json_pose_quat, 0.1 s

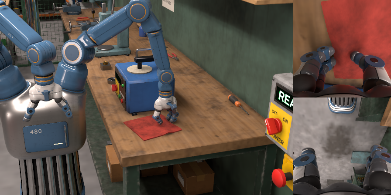R 448 16 1098, 0 0 -100, 0 100 0, 115, tips 0 -72 116, 15 70 117, -15 70 117. L 167 536 875, 0 3 -100, 24 -97 -3, 31, tips 0 28 116, 15 -25 117, -15 -25 117. Camera 1710 8 1682, -88 25 -40, 27 96 0
{"right": {"position": [0.448, 0.016, 1.098], "rotation": [0.000, 0.000, -1.000, 0.000], "gripper": 0.115, "thumb": [0.000, -0.072, 0.116], "index": [0.015, 0.070, 0.117], "middle": [-0.015, 0.070, 0.117]}, "left": {"position": [0.167, 0.536, 0.875], "rotation": [0.013, -0.993, -0.119, 0.000], "gripper": 0.031, "thumb": [0.000, 0.028, 0.116], "index": [0.015, -0.025, 0.117], "middle": [-0.015, -0.025, 0.117]}}

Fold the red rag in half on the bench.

{"left": {"position": [0.166, 0.537, 0.872], "rotation": [0.017, -0.993, -0.120, 0.001], "gripper": 0.023, "thumb": [0.000, 0.024, 0.116], "index": [0.015, -0.020, 0.117], "middle": [-0.015, -0.020, 0.117]}}
